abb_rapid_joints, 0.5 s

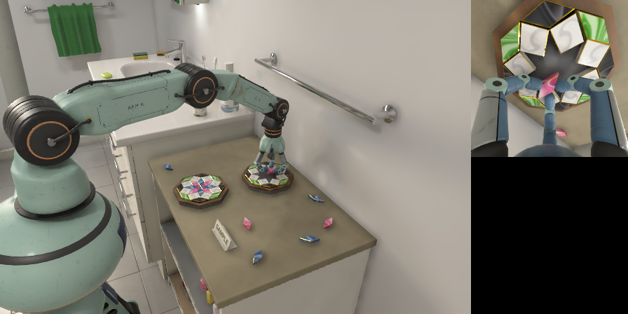R joints -15 79 39 -1 59 -100, 661 177 27, 0 0 -100, -42 91 0, 21, tips 0 -21 132, 15 10 132, -14 9 132. Torso joints 319. Base. Camera 73 -761 732, 37 78 -51, 90 -43 -1
MoveAbsJ [-14.6,78.6,38.7,-1.0,58.5,-100.1], vmax, fine, tool0;
g_MoveTo 21.0;
Set_thumb [0.0,-21.0,132.4];
Set_index [15.1,10.1,132.0];
Set_middle [-13.8,8.6,131.7];
Set_torso [318.7];
Set_base [0.0,0.0,0.0];

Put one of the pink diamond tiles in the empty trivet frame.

MoveAbsJ [-14.7,81.1,33.8,-1.0,61.0,-100.0], vmax, fine, tool0;
g_MoveTo 6.5;
Set_thumb [0.0,-15.0,128.4];
Set_index [13.2,6.0,130.1];
Set_middle [-12.8,4.6,130.8];
